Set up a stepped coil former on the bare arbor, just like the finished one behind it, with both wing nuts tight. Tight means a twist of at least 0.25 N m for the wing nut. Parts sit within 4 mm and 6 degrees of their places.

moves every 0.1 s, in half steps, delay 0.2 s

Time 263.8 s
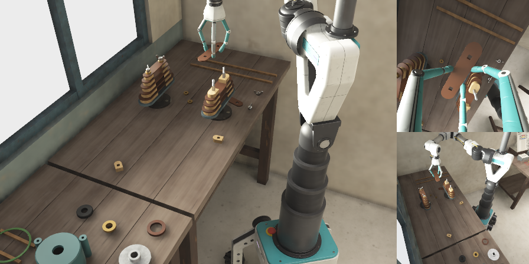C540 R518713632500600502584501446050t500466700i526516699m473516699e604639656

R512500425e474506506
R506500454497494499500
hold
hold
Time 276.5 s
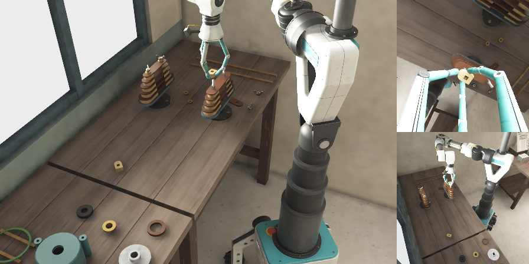C540 R512712587499600501547499588025t500482698i518509699m483508699e566647658

hold
hold
hold
hold
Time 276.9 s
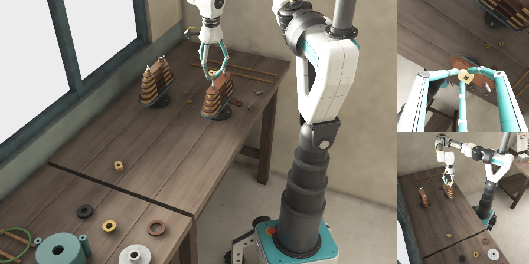C540 R512714588498600501542500591025t500482698i518509699m483508699e568647659

hold
R505502493
R508504489
R510504484502500499500
R510504484
hold
R505502493
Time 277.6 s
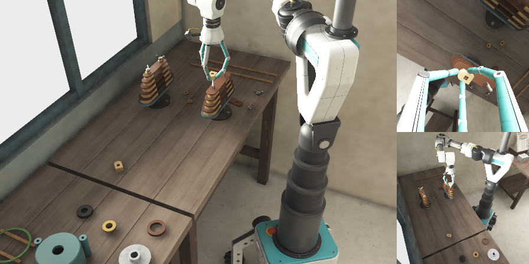C540 R513714587498600502542499591025t500482698i518509699m483508699e567647658

hold
hold
hold
hold
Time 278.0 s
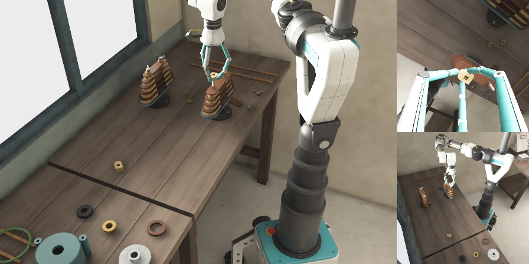C540 R514714586499600502542499591025t500482698i518509699m483508699e565647658

hold
R502504499m507499498
R502506499
R502510499
R501514497i492499498
R501518497
R501520497
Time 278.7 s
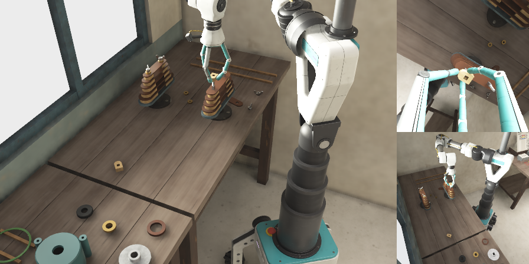C540 R514715586499600502542499591025t500482698i518509699m483509699e565647658

R504524498
R504528498
R504530498500500500500
R501532497
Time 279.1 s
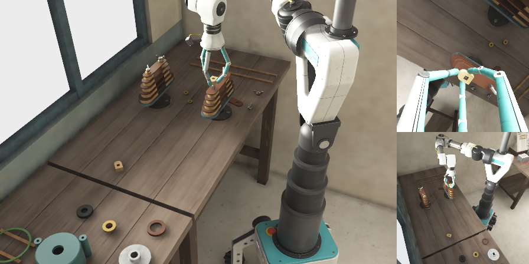C540 R514719586499600502542499591025t500482698i517510699m483509699e566647658

R501532497
R501530497
R504520498i493498498
R504512498i495498499m506499499
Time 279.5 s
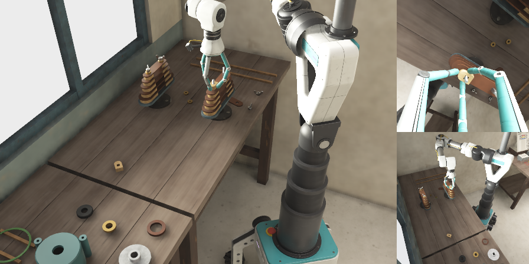C540 R513725586499600502542499591025t500482698i517510699m483509699e565648658

Rt500501500i498500500m502500500
Rt500499500i500501500m499500500
Rt500498500i501501500m498501500
Rt500497500i501501500m498501500
Rt500497500i502502500m497502500
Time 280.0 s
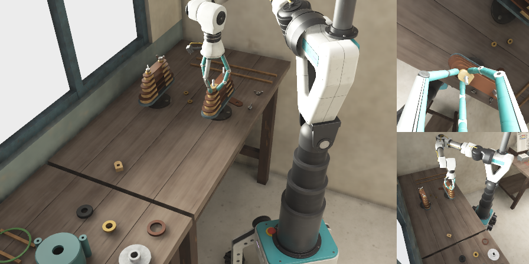C540 R514726586499600502542499591027t500481698i518510699m482509699e565648658

Rt500496500i505503500m495504500
Rt500495501i506504501m494505501
Ri506504501m494505501
Rt500496501i505504501m497503501
